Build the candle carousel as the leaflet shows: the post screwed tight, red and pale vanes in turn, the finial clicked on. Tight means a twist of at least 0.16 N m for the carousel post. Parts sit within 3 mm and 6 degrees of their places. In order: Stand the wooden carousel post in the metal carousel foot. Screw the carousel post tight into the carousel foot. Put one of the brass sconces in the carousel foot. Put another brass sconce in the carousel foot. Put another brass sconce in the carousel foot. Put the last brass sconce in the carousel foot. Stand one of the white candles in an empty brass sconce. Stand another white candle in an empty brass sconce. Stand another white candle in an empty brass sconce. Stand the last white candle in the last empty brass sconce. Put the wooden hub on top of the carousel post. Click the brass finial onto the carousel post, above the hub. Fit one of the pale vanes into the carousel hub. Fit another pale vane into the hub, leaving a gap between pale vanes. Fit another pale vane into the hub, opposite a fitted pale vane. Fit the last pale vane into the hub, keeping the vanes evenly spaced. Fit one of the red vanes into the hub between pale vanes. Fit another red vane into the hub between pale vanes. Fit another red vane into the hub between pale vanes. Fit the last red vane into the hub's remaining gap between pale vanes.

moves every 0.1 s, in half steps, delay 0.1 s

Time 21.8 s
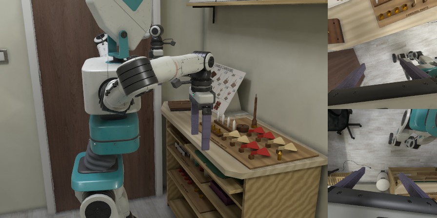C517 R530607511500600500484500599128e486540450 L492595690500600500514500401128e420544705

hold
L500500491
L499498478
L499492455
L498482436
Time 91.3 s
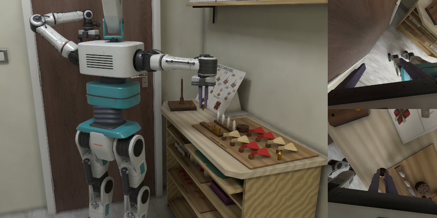C517 R556635715501600499595499468017e554565640 L383576787500600501589500454128e318520751

R479480640
R480480642e524492639
R480484642504500498500e509488640
R483488643e494490639
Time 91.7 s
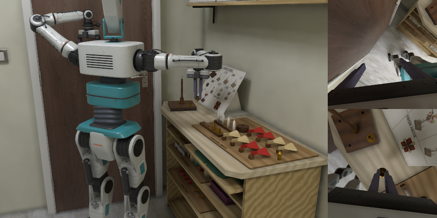C517 R551631749500600499594500467017e563563679 L383576787500600501589501454128e318520751

R482492645
R482496645
R480506642
R478518634
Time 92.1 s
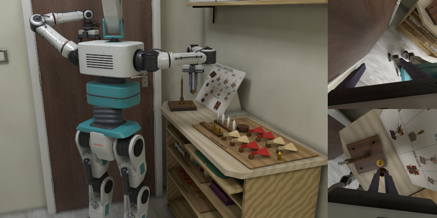C517 R546629781500600499594500467017e555563710 L383576787500600501589501454128e318520751

R484532610
R489544583
R496542548
R501532520
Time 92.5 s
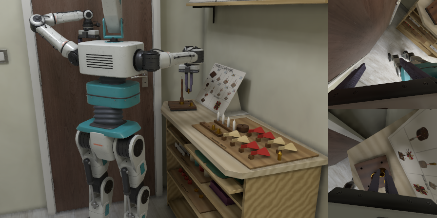C517 R541637803500600500594500467017e543567728 L383576787500600501589501454128e318520751

R505518504
R503506501
hold
hold
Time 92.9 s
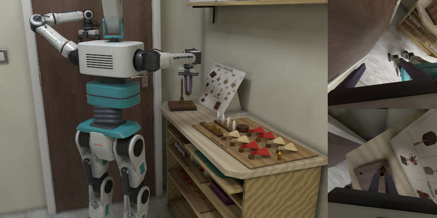C517 R542640804501600501594499467017e543568728 L383576787500600501589500454128e318520752

hold
R502506504
R503514505
R504524507
R506530506502500499500
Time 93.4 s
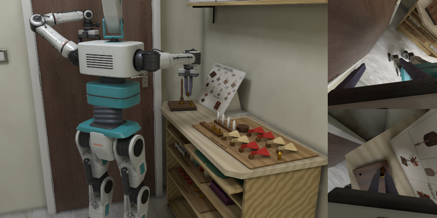C517 R542642805501600501595499467017e542569729 L383576787500600501589500454128e318520752

R506528506
R504524503
R501518502
R500510500
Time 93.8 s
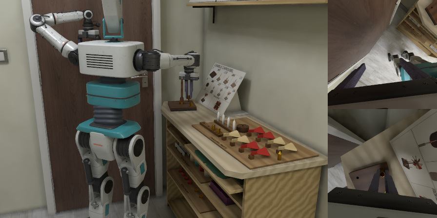C517 R543648806501600501595499467017e541572730 L383576787500600501589500454128e318520752

R500504500
hold
hold
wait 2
R497498499
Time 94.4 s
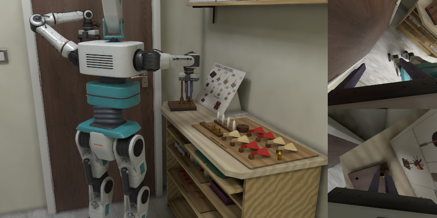C517 R543649806501600501595499467017e541572730 L383576787500600501589500454128e318520752

R497500499
R499502498
R499508498
R499512498
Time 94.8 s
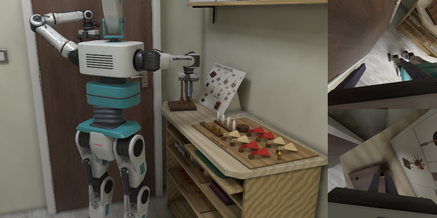C517 R542650806501600501595499467017e541573729 L383576787500600501589500454128e318520752

R500516500
R500516500
R500510500
hold
